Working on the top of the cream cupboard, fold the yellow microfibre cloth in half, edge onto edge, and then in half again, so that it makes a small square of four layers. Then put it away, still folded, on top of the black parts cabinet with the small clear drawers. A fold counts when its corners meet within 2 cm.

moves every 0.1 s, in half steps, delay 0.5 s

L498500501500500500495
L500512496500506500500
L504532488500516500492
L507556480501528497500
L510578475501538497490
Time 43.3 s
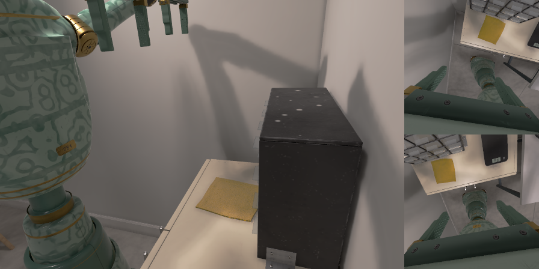C523 R466504366499600500469499405110e424458308 L483498443501600500469500405110e450460506

R498498501 L510590470499544498500
L512596470499548498491
L512598470499548498500
L511596468499548498491
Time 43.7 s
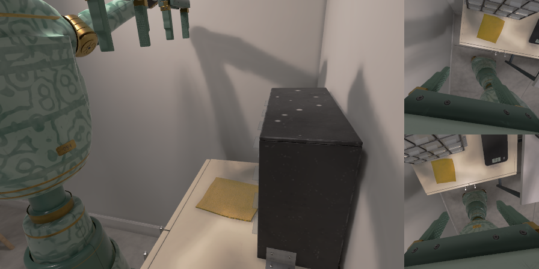C523 R467504366499600499469499405110e424458308 L484505440501600500458501409097e453463505

L513596467501548497500
L513598467501548497490
L511598468499548496500
L511596468499548496491
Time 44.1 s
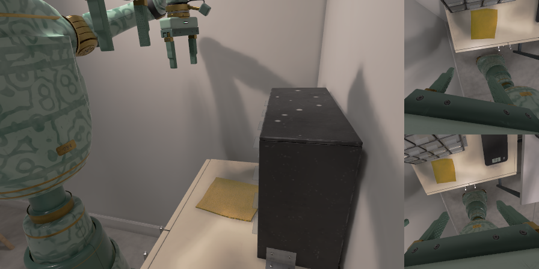C523 R466504366499600499469499405110e424458309 L487526434502600500429502429078e461475502

L514598469499548498500
L513598467499550498490
L513596467500550496500
L513598467500548496491
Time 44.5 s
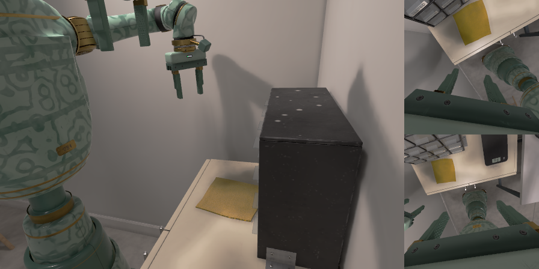C523 R467504366499600499469499405110e424458309 L490548426503600500409503460059e467487496

L513598467499548498500
L512598470499548498493
L511594472499546496500
L509586478499540496500
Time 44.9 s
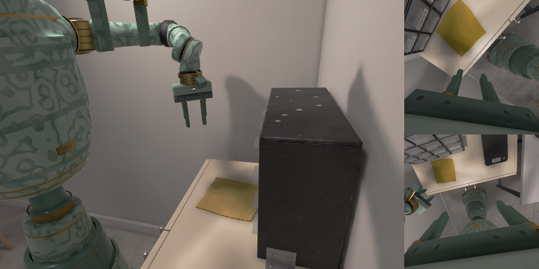C523 R467504366499600499469499405110e424458309 L493570419504600499400504496040e471501488

L507576485501526497500
L505566492501512497500
L503556497
L500548500
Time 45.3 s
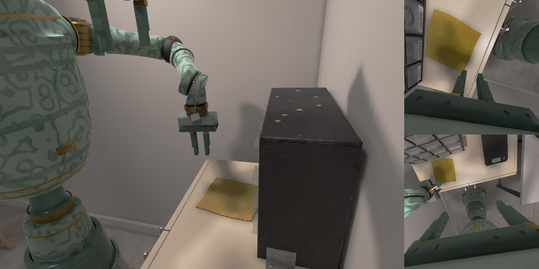C523 R467504366499600499469499405110e424458309 L495592412504600498405505531024e472514480

L499530498
L500512500
hold
hold
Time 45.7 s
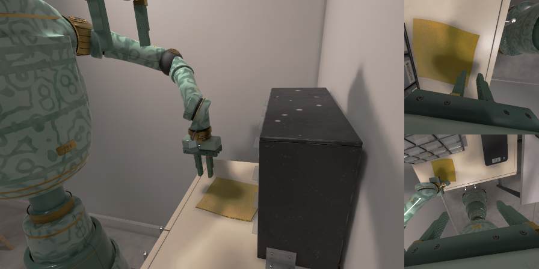C523 R466504366499600499469499405110e424458309 L497607410505600498410505543024e470523474

hold
hold
hold
L500504500
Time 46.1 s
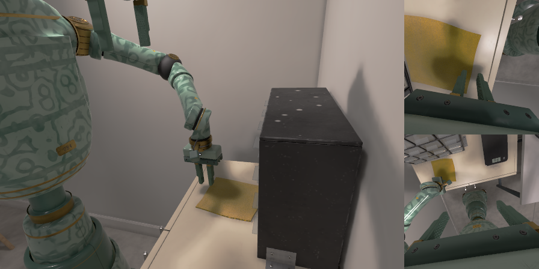C523 R466504366499600500469499405110e424458309 L497611410505600498410506543024e469526473

L499508498
L497508499
L497508499
L499508498497500499500
L499508498
L499508498
L499508498
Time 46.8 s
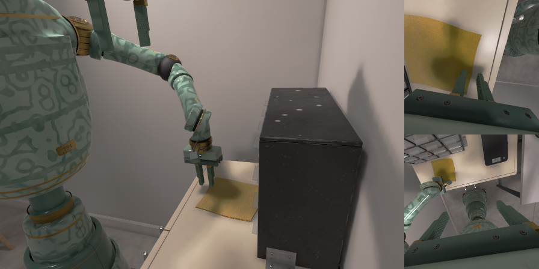C523 R466504366499600500469499405110e424458309 L496612409505600498410506542024e469526472

L499508498
L497508499
L498508501
L500508500
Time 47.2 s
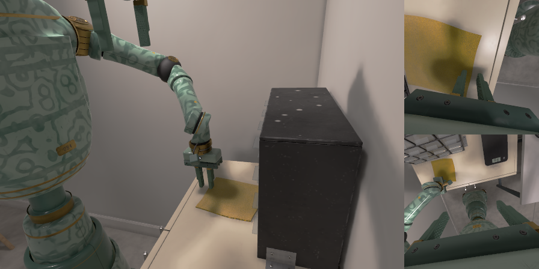C523 R466504366499600500469499405110e424458309 L496614409506600497410506542024e469528472

L499508498
L497508499
L498508501
L500508500
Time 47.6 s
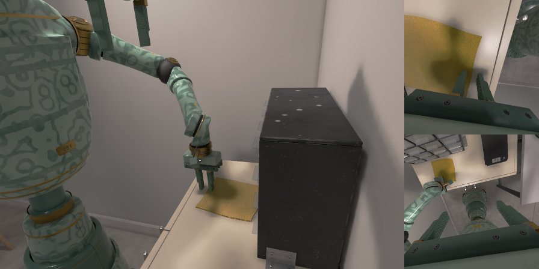C523 R466504366499600500469499405110e424458309 L496616409506600497410506542024e468529471

L498510501
L498498501
hold
L500502500
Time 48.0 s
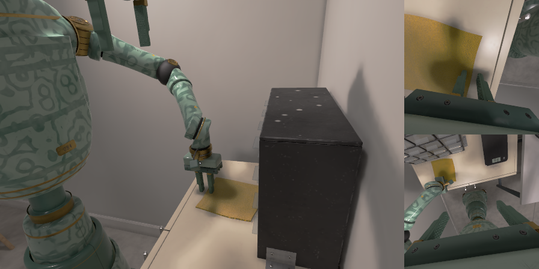C523 R466504366499600500469499405110e424458309 L496618408506600497410507542024e468530470

hold
hold
hold
L500502500500500500493
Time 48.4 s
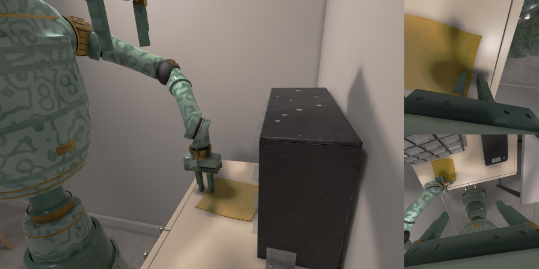C523 R467504366499600500469499405110e424458309 L496618408506600497410507542024e468530471

L498502501500500500486
hold
L496504501500500500495
L498504501500500500495
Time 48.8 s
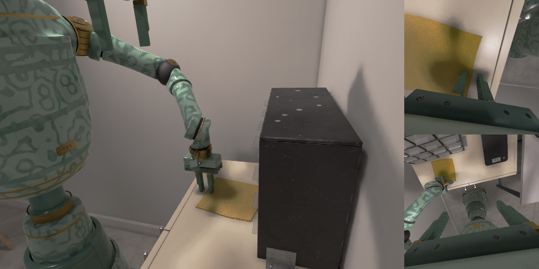C523 R466504366499600500469499405110e424458308 L496618408506600497410507542024e468530470

L501504502
L499504503
L497502503
L489492506503500501490
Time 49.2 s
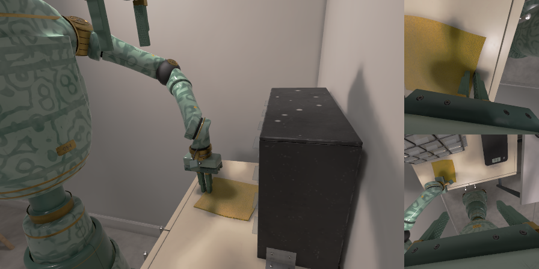C523 R466504366499600500469499405110e424458309 L496618408506600496410507542005e468530471

L481480512503500503500
L471464515502500506500
L464452518502500506500
L461450517502500506500
L465452515502500506500
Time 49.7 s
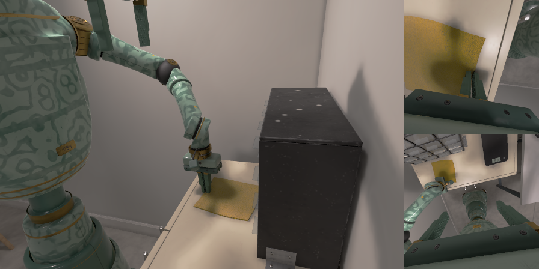C523 R466504366499600500469499405110e424458309 L496617408506600496410507542003e468529471

L473462512
L479472508501500504500
L489486504
hold
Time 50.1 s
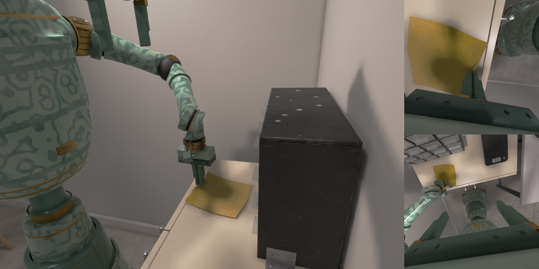C523 R466504366499600500469499405110e424458309 L489609412503600498409504542003e469524478

L500498500
hold
hold
hold
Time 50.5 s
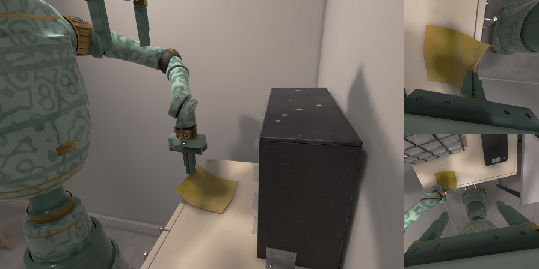C523 R466504366499600500469499405110e424458308 L484602414501600499409501542003e469521482

hold
hold
L519498495
L539498490502498499500
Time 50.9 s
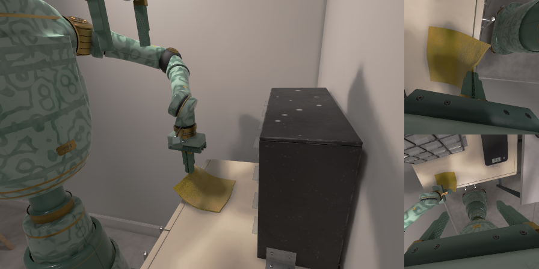C523 R466504366499600500469499405110e424458309 L484602414500600499409501542003e469521482

L553498487
L560500484500498500500
L559506482501498504500
L555514481505498507500
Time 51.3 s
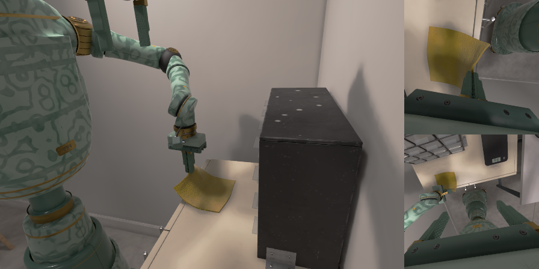C523 R466504366499600500469499405110e424458309 L484602414500600499409501542003e469521481

L549522482505500509500
L542530482505500509500
L533532485
L525530488500500500500
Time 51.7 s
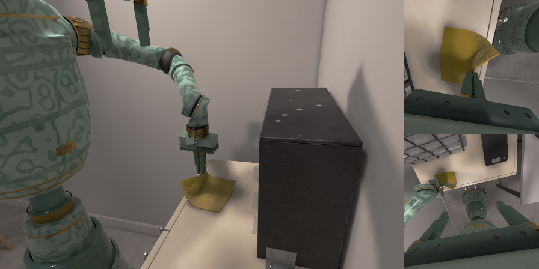C523 R466504366499600499469499405110e424458309 L496602411499600500409499541003e471521473

L521528492
L517528494
L509516496
hold
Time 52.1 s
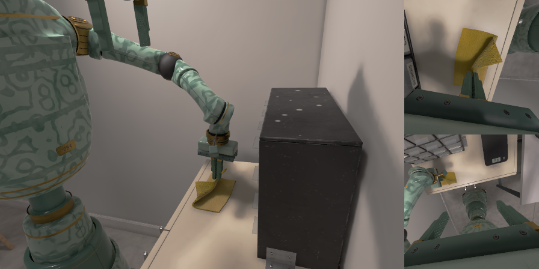C523 R467504366499600499469499405110e424458309 L507608407492600504409491540003e471526458

L498500501
hold
hold
L500500500500500500517
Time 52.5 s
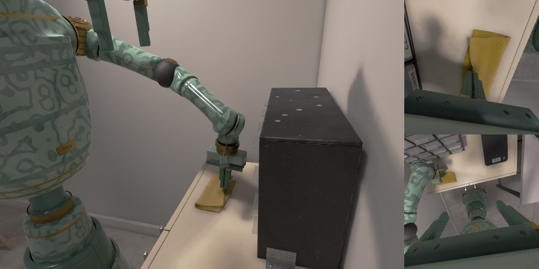C523 R466504366499600499469499405110e424458309 L511614405492600504409491540003e469529451

hold
hold
hold
L499498498500500500512
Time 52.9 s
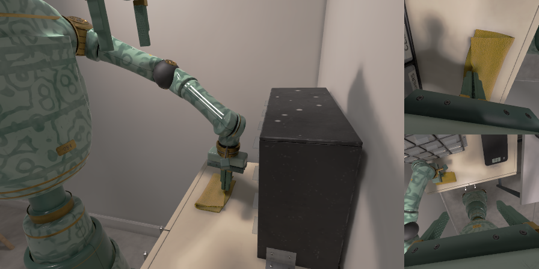C523 R466504366499600500469499405110e424458309 L511614405492600504409491540003e469529451

L505488496499500498500
L511478494498500494500
L508468493496492491500
L501462491495482487500
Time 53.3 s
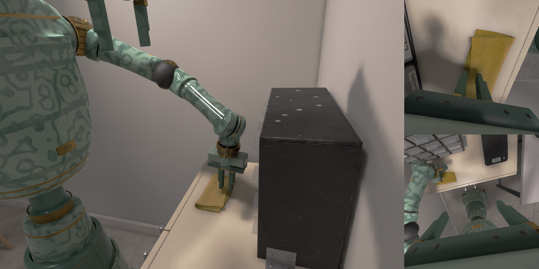C523 R466504366499600500469499405110e424458309 L511614405492600504409491540020e469529451

L488474485498464488500e511478524
L477492479502446493500
L475500473502436495500
L475504473502434495500
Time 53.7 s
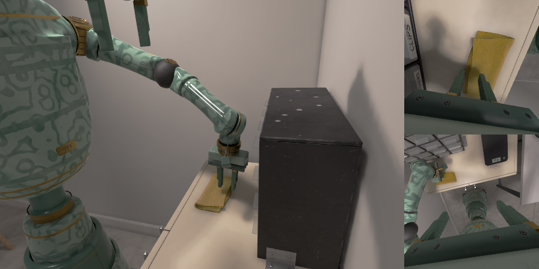C523 R467504366499600500469499405110e424458309 L513611404495600502408494540032e471527454

L476504475500434496500
L473502474500436496500
L473502474502436495500
L474502476502436495500
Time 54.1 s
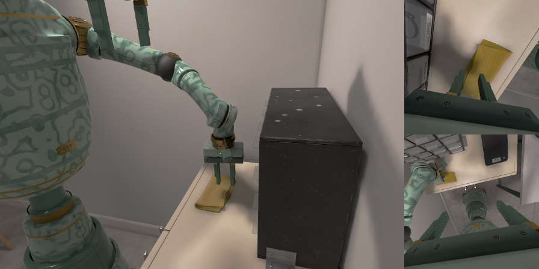C523 R466504366499600500469499405110e424458309 L510607400502600502400502509032e472524456

L474504476500434496500e500498472
L473504474500434496500e499494470
L476502475502440495500
L477504479503446497500
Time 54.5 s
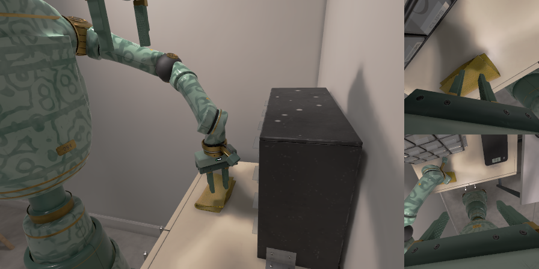C523 R466504366499600499469499405110e424458309 L504608394504600504409506460032e472524451

L484514487501462497500
L492524495499482498500
L497520499
hold
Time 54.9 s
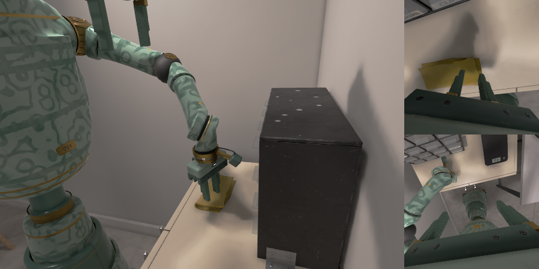C523 R466504366499600499469499405110e424458309 L498609389505600508439509421032e471523445

L498500501500500500500
L498498501
hold
L500502500
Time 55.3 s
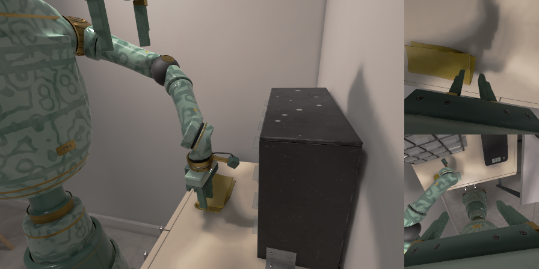C523 R466504366499600500469499405110e424458309 L496612386504599510460511409032e469526442

L499506498
L497508499
L498510501
L500510500
L499508498
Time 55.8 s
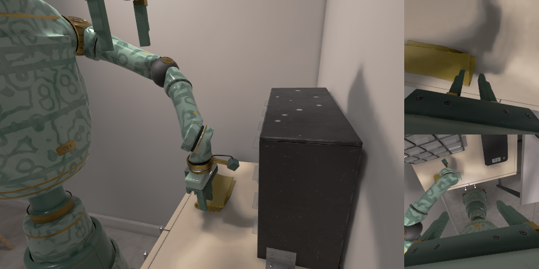C523 R466504366499600500469499405110e424458308 L496613386504599510460511409032e469526442

L499508498
L498508501
L498508501
L498508501500498500500
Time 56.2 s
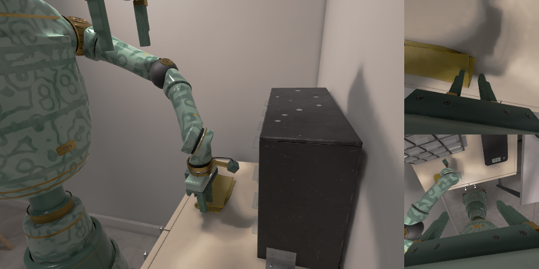C523 R466504366499600500469499405110e424458309 L496615386504599510460511409032e468527441

L500508500
L500510500
L498512501
L500498500500500500497
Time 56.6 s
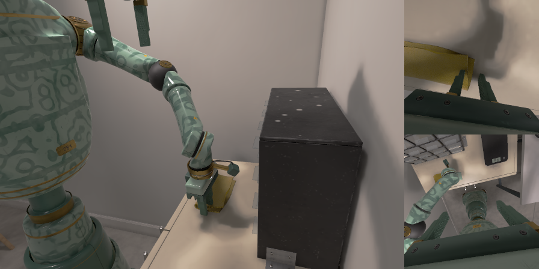C523 R466504366499600500469499405110e424458309 L496617386504599510460510409032e468529440

L498498501500500500497
L500502500498500501500
hold
hold
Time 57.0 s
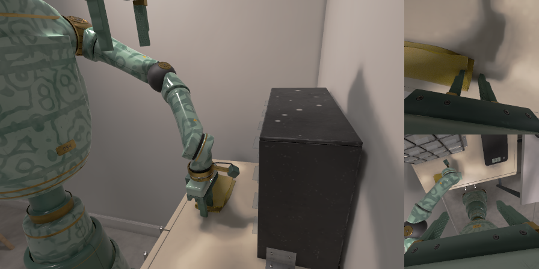C523 R466504366499600500469499405110e424458309 L496618386504599510461511409032e467529439

hold
L498502501500500500492
L498504501500500500483
hold
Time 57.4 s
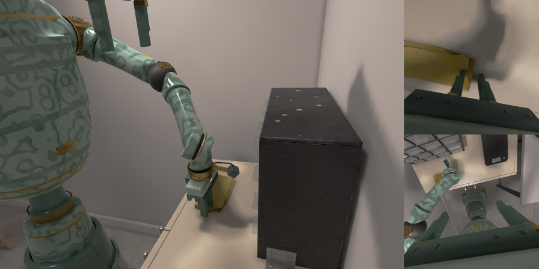C523 R466504366499600500469499405110e424458308 L496618386504599510461511409029e467529440

L497504499500500500493
L498504501501500502493
hold
hold
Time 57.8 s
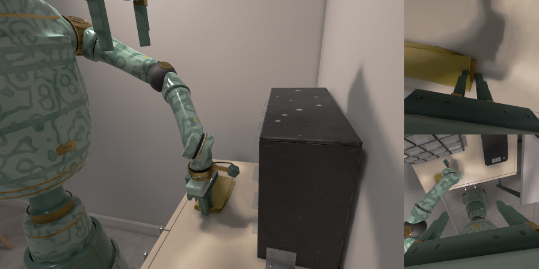C523 R466504366499600500469499405110e424458309 L496618386504599510461511409013e467529439

L499504503498500501500
L500494504
L501480508496500501490
L502464510493500503500
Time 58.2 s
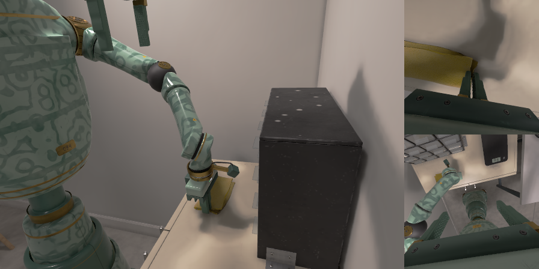C523 R466504366499600500469499405110e424458308 L496617385504599510461511409006e467529439

L504452511491500504500
L504448511493500503500
L504454509493500505500
L503464507495500504500
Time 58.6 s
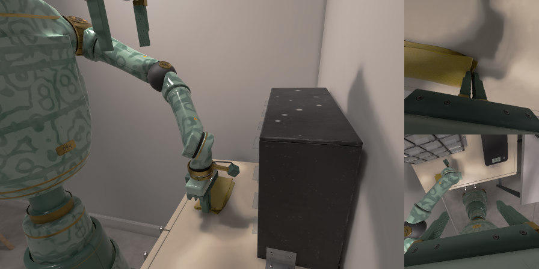C523 R466504366499600500469499405110e424458309 L496616386504600509460510409003e469528442

L502472506494500502500
L501484504
hold
L498500501
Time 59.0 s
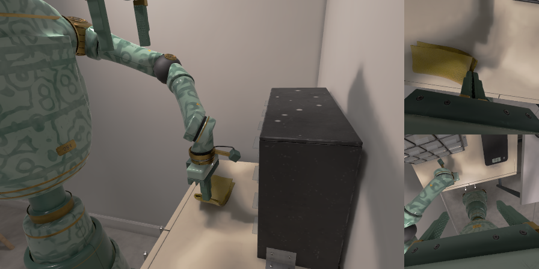C523 R466504366499600500469499405110e424458308 L496606388502600503460503408003e472522451

hold
L497502499502500499500
L496516491506500498500
L494534483511500496500
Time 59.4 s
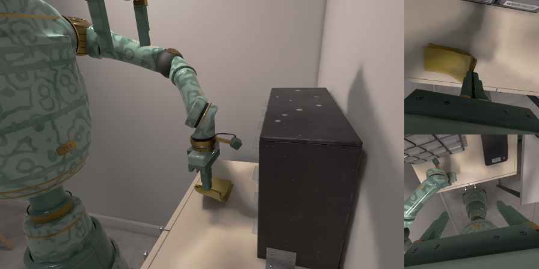C523 R466504366499600500469499405110e424458308 L497601389500600499460500408003e473520454

L493542481513500495500
L491542482512500493500
L493540488
L497532493501500497519
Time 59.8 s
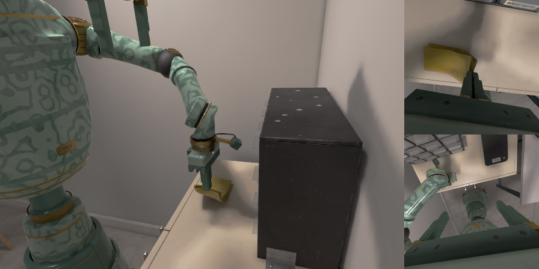C523 R466504366499600499469499405110e424458309 L497602389500600501460501408003e473521451

L499518496
hold
L498500501
L498500501500500500513
